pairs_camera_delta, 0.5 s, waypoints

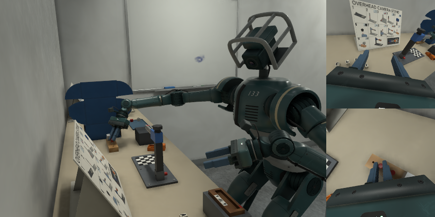R -277 164 1455, -32 87 -36, -85 -10 52, 12. L 140 155 809, -91 28 29, 24 -21 95, 65. Base. Camera 526, -3 -98 -22

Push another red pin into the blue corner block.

R: position x=-1 y=-32 z=-7 rotation rx=+0.1 ry=+0.0 rz=+0.0 grip=-12 | L: position x=+0 y=+0 z=+0 | base forward=+0 left=+0 turn_left=+0.0
